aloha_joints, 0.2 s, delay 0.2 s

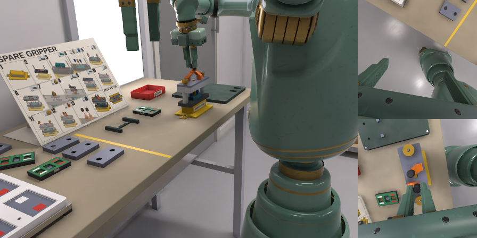R joints 99 43 -84 129 -133 131 -36, 368 -184 170, -5 -17 -98, -96 27 0, 14. L joints 16 131 11 125 162 -95 62, 338 334 323, 0 0 -100, 0 -100 0, 110. Torso joints 285. Base. Camera 109 935 400, 25 -90 -35, -97 -26 -4
[0.277, 2.291, 0.188, 2.189, 2.833, -1.666, 1.080, 1.00, 1.728, 0.752, -1.473, 2.247, -2.319, 2.292, -0.628, 0.13, 0.285, 0.000, 0.000, 0.000]

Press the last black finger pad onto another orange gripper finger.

[0.277, 2.291, 0.188, 2.189, 2.833, -1.666, 1.080, 1.00, 1.714, 0.753, -1.481, 2.245, -2.330, 2.279, -0.623, 0.07, 0.285, 0.000, 0.000, 0.000]
